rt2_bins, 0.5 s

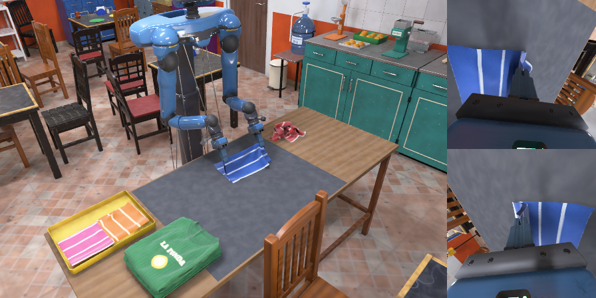R 440 -150 900, 51 -3 -86, -86 6 -51, 3. L 467 104 899, 51 -4 -86, 86 -6 51, 3. Base. Camera 1600 -1104 1981, -64 52 -56, 65 76 -3

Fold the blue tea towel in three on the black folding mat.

0 95 131 109 128 118 128 250 98 132 110 127 118 128 255 128 128 128
